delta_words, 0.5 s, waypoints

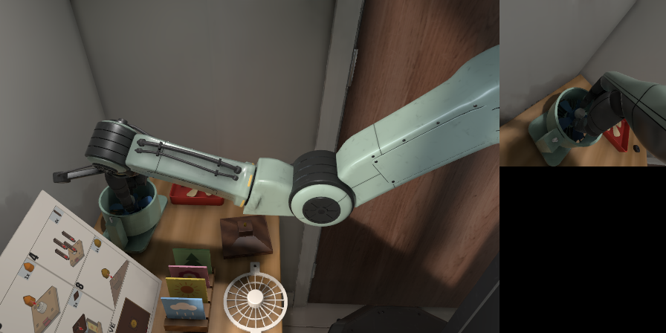R -273 592 584, -1 100 -1, -24 1 97, 15, tips 19 32 149, 20 80 150, 8 52 89, -13 49 80. Base. Camera 1426, 0 65 76, 100 0 0

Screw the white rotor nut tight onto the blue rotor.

R left 1 away 1 ccw 32 tipleft 1 close 1t500500500i500500500m500500500r500500499 B500500500
